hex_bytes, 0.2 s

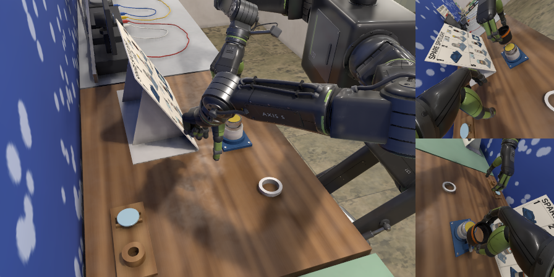R 63 517 858, 0 100 0, -45 0 -89, 52, tips 15 11 124, 24 79 125, 6 78 125, -10 43 56, -22 42 51. L 1 514 628, 0 100 0, 40 0 -92, 66, tips 15 -6 124, 24 -87 126, 7 -88 125, -10 -40 66, -21 -39 59. Base. Camera 658, 0 62 78, 100 0 0

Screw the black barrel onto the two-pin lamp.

88F8AD8638198047929DE8008008008008008008008008008008008008008008008008008008008008004F7800800800800800800800800800800800800800800800800800800
